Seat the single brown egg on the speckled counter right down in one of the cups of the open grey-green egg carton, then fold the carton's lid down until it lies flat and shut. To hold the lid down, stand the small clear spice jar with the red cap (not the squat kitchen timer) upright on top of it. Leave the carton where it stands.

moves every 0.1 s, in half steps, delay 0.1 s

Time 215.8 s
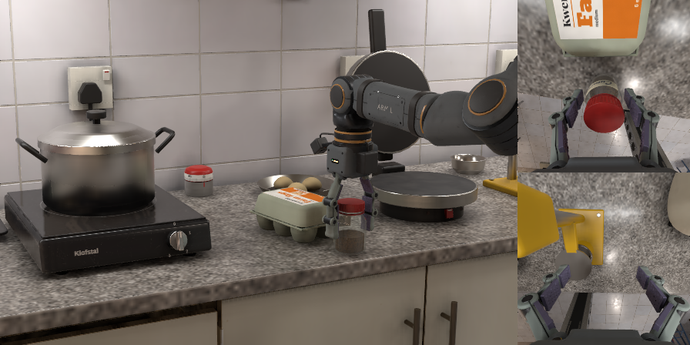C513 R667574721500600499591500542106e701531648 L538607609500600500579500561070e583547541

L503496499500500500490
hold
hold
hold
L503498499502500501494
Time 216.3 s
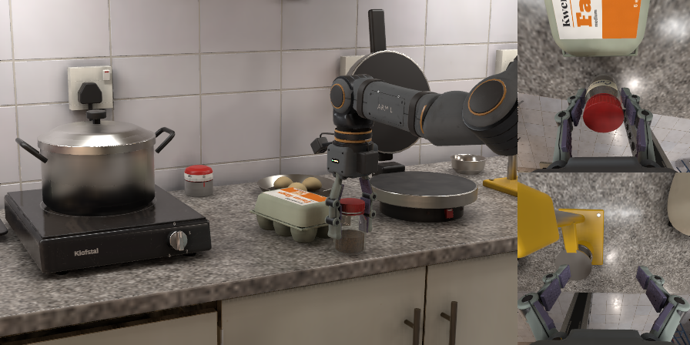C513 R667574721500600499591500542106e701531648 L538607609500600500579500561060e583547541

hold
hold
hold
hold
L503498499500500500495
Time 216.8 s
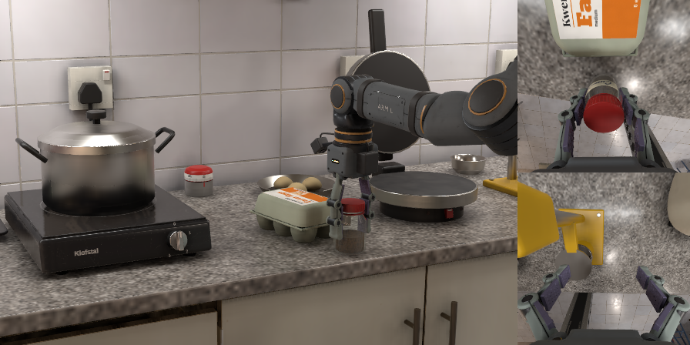C513 R667574721500600499591500542106e701531648 L538607609500600500579500561054e583547540

hold
L503498499500500500494
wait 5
L503490499
L503480499
L501464498
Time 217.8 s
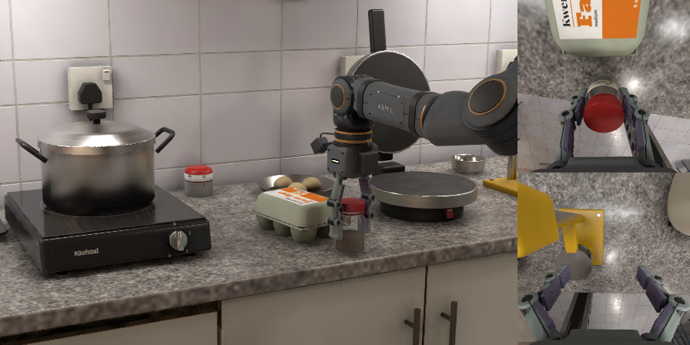C513 R667575721500600499591500542106e701531648 L539607609500600500579500561054e583547540

L501452496
L503440497
L503434499
L503432503
L498434506
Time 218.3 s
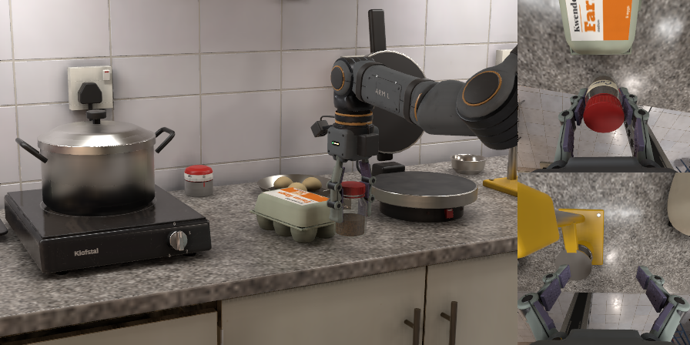C513 R667574721500600499591500542106e701531648 L538598609500600501579500561054e580544538

L491438514
L482442522
L476450530
L472458535
L468472540499500502500
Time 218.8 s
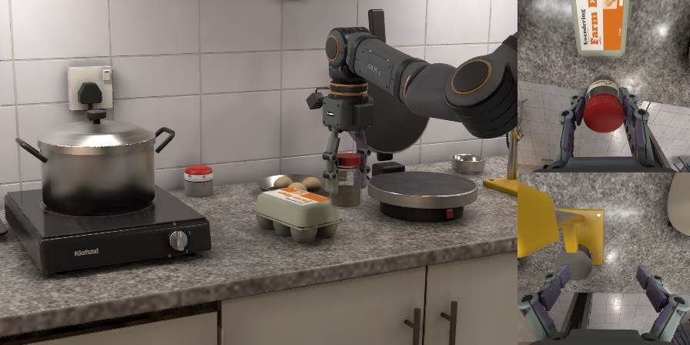C513 R667574721500600499591500542106e701531648 L536587612500600500579500561054e576541542

L465484543
L464490547
L462492551
L462492553
L461494555
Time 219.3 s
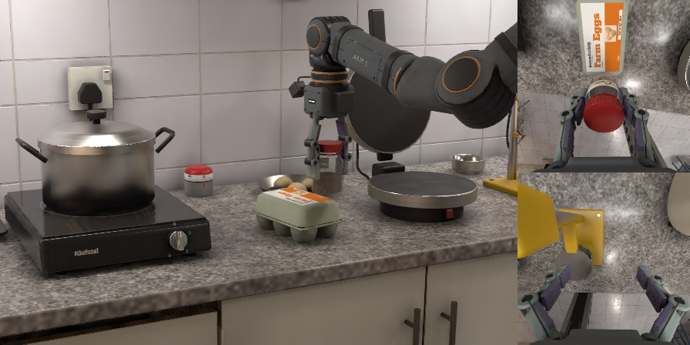C513 R667574721500600499591500542106e701531648 L528583621501600500579500561054e576540557

L461496555
L464500553
L468510546
L473518538
L479520527
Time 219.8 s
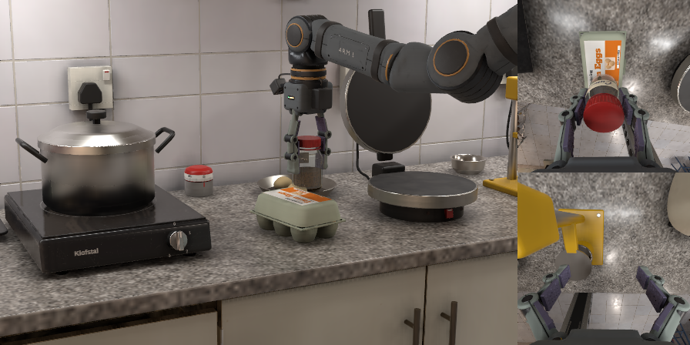C513 R667575721500600499591500542106e701532648 L520584632501600500579499561054e576533573

L485516520
L492508512
hold
hold
hold
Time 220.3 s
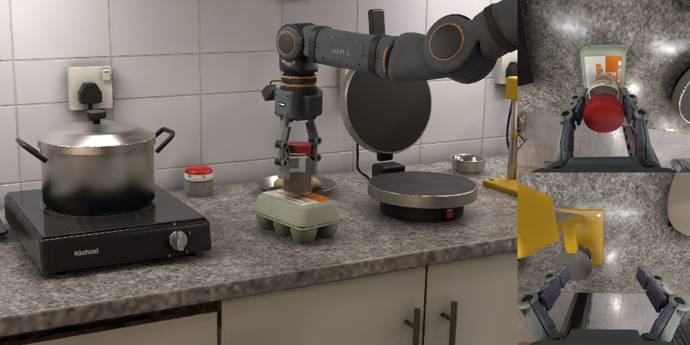C513 R667575721500600499591500542106e701532648 L516587637500600500579500561054e576528580

hold
hold
hold
L505496497
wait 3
L506498496
L506500496
hold
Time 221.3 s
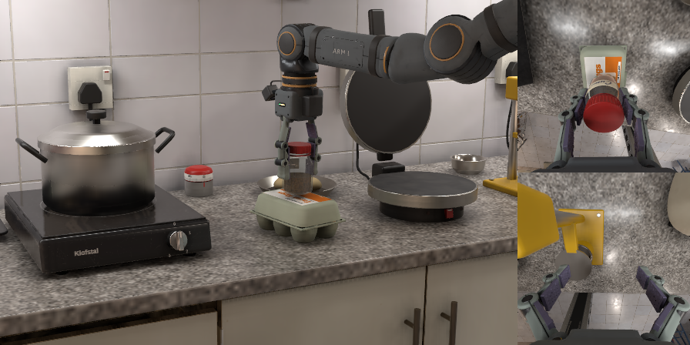C513 R667575721500600499591500542106e701532648 L517587637500600500579500561054e576528580

L503502497
L503502497
L504504495
L504502495
L504502495
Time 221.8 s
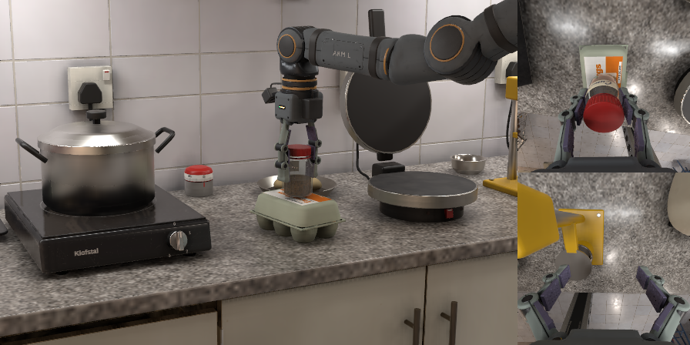C513 R667575721500600499591500542106e701532648 L517589636500600500579500561054e576529580

L503502497
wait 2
L503500497
hold
L505496497
hold
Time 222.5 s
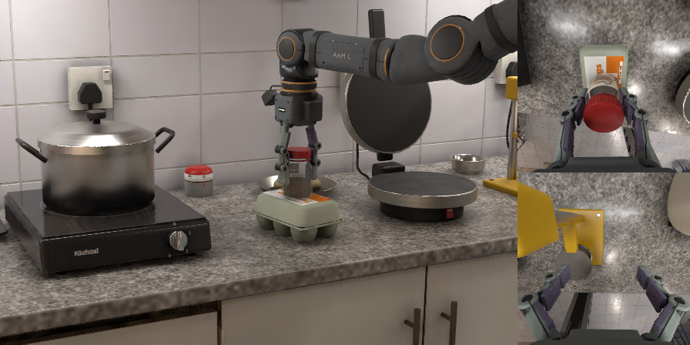C513 R667574721500600499591500542106e701532648 L516590636500600500579500561054e576529580

hold
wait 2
L503496497
L503496497500500500514
hold
L503496497500500500510
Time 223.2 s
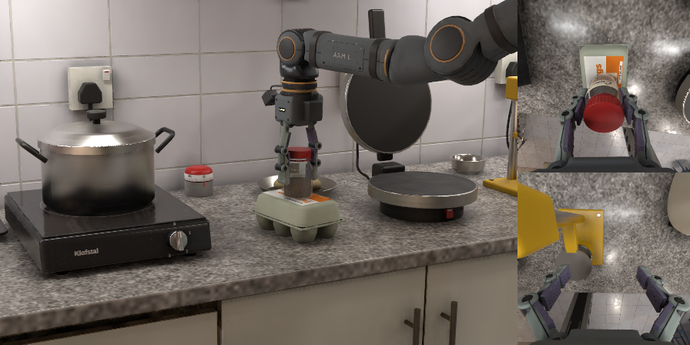C513 R667574721500600499591500542106e701532648 L517589636500600500579500561054e576529580

hold
L503496499500500500509
hold
hold
L505498497
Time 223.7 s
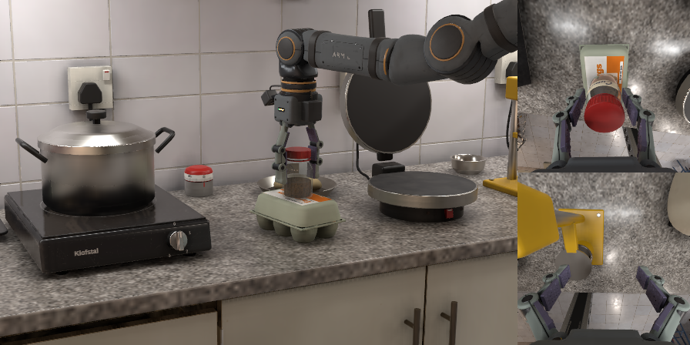C513 R667575721500600499591500542106e701532648 L516589636500600500579500561064e576528580

hold
hold
L503496497500500500506
hold
L503496497500500500503
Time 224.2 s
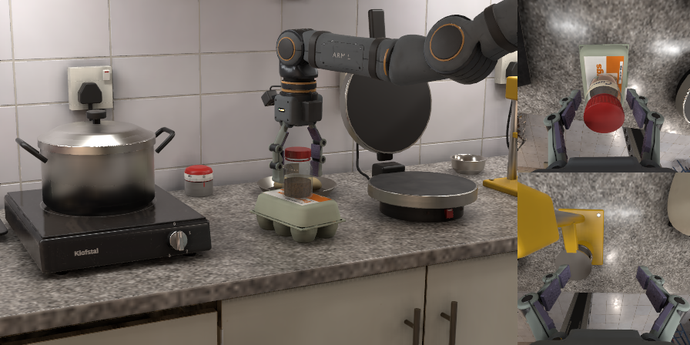C513 R667574721500600499591500542106e701532648 L516590636500600500579500561081e576529580

L505490497
L506482496
L507470492
L509458490500500500505
L510448489
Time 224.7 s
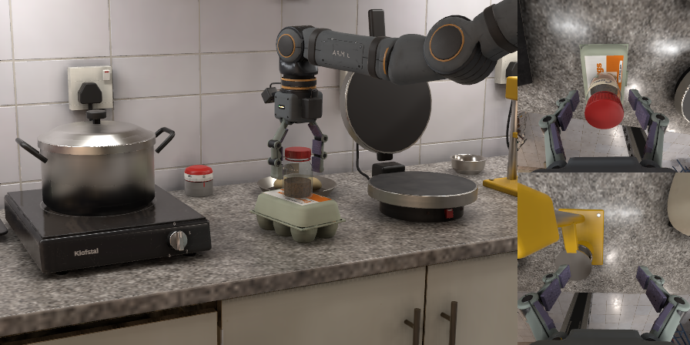C513 R667575721500600499591500542106e701532648 L517588636500600500579500561084e576529579

L511440487
L512436483
L519438481500500500500
L526444473
L533450464
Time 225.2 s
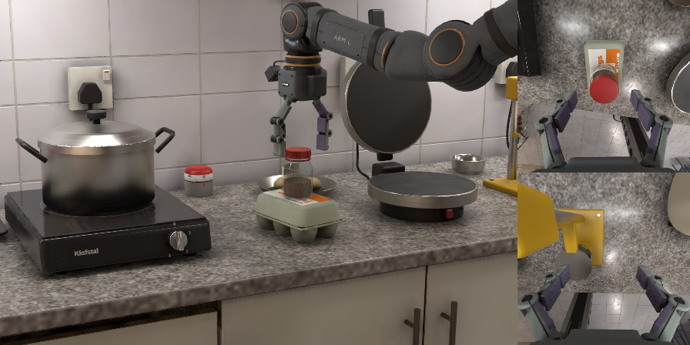C513 R667575721500600499591500542106e701531648 L518577634500600500579500561089e575531575

L538458455
L539462452
L538464449
L538462449
L537462451
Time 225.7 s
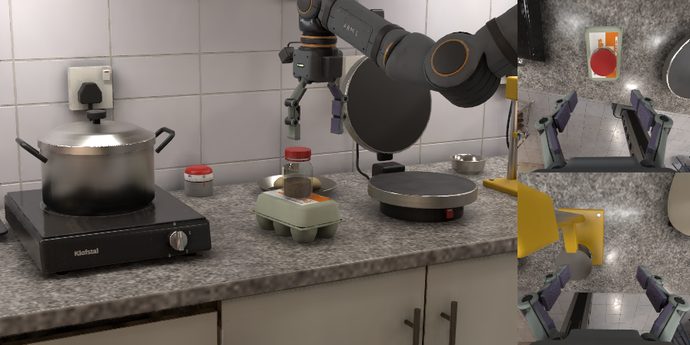C513 R667574721500600499591500542106e701531648 L525568626499600501579501561089e573535564

L536464455
L532470460
L526476466
L518484476
hold
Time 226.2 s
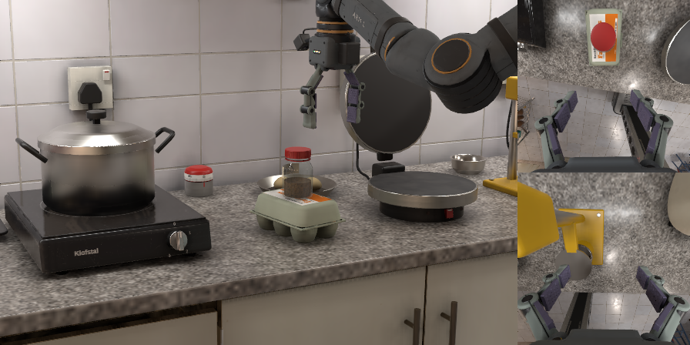C513 R667574721500600499591500542106e701531648 L531562617499600500580501561089e571534552

hold
hold
hold
hold
hold
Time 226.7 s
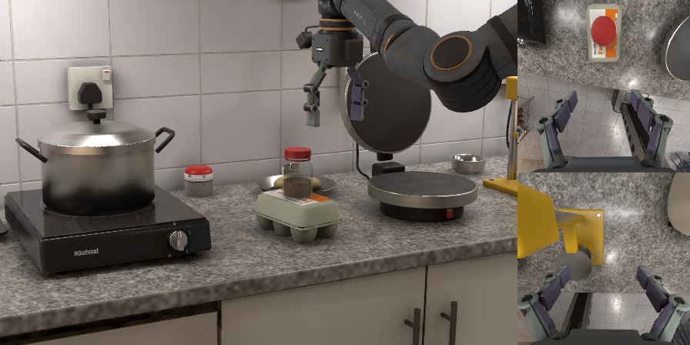C513 R667575721500600499591500542106e701531648 L531561616500600500579500561089e570534550

hold
hold
hold
hold
hold
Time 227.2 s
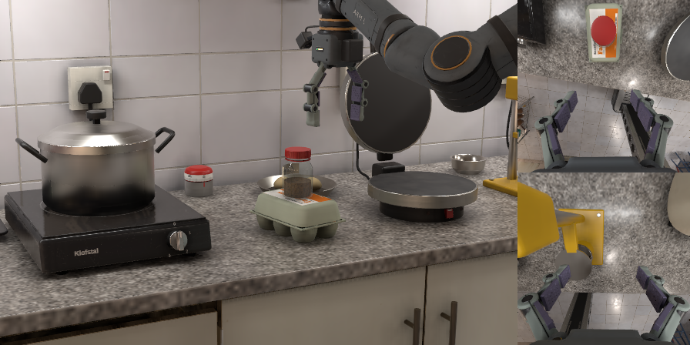C513 R667574721500600499591500542106e701531648 L531561616500600500579500561089e570534550

done
